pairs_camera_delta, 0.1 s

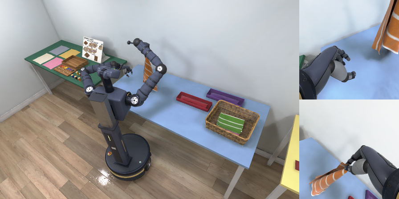R -44 -456 1748, 18 57 80, 36 -80 48, 0, tips 15 38 126, 17 51 126, 6 45 63, -11 43 56, -22 42 51. L -217 -275 2012, 42 78 46, -59 62 -51, 26, tips 15 -19 124, 15 -75 125, 6 -44 74, -10 -40 66, -21 -39 60. Base. Camera 1336, -10 -72 -69

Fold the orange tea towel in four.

R: position x=+3 y=-3 z=+2 rotation rx=+0.5 ry=+5.2 rz=+4.2 thumb thumb_x=+1 thumb_y=+15 thumb_z=-5 index index_x=+2 index_y=-13 index_z=-5 middle middle_x=+0 middle_y=+0 middle_z=+0 ring ring_x=+0 ring_y=+0 ring_z=+0 little little_x=+1 little_y=-1 little_z=+0 | L: position x=+10 y=+2 z=-2 rotation rx=-3.3 ry=-2.7 rz=-6.1 grip=+1 thumb thumb_x=-1 thumb_y=+1 thumb_z=+0 index index_x=-1 index_y=+0 index_z=+0 middle middle_x=+0 middle_y=+1 middle_z=+0 ring ring_x=+0 ring_y=+0 ring_z=+0 little little_x=+0 little_y=+0 little_z=+0 | base forward=+0 left=+0 turn_left=+0.0
